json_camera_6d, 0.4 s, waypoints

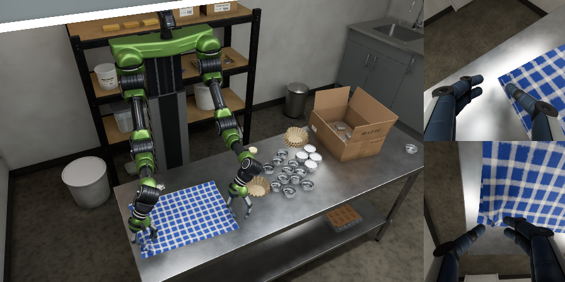R -281 429 1338, 14 82 56, 81 -42 42, 30, tips 0 -24 146, 12 23 146, -12 23 147. L 130 344 1448, 8 100 5, -96 6 27, 38, tips 0 28 146, 12 -27 147, -12 -27 146. Camera 1241, 0 -78 -63
{"right": {"position": [-0.281, 0.429, 1.338], "rotation": [-0.573, -0.393, 0.719, 0.808, -0.417, 0.416], "gripper": 0.030, "thumb": [0.000, -0.024, 0.146], "index": [0.012, 0.023, 0.146], "middle": [-0.012, 0.023, 0.147]}, "left": {"position": [0.130, 0.344, 1.448], "rotation": [-0.269, 0.065, -0.961, -0.960, 0.061, 0.273], "gripper": 0.038, "thumb": [0.000, 0.028, 0.146], "index": [0.012, -0.027, 0.147], "middle": [-0.012, -0.027, 0.146]}}

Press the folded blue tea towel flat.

{"right": {"position": [-0.282, 0.407, 1.334], "rotation": [-0.574, -0.396, 0.717, 0.808, -0.419, 0.415], "gripper": 0.030, "thumb": [0.000, -0.025, 0.145], "index": [0.012, 0.024, 0.146], "middle": [-0.012, 0.024, 0.146]}, "left": {"position": [0.123, 0.323, 1.433], "rotation": [-0.270, 0.067, -0.961, -0.960, 0.061, 0.274], "gripper": 0.038, "thumb": [0.000, 0.028, 0.146], "index": [0.012, -0.027, 0.147], "middle": [-0.012, -0.028, 0.147]}}
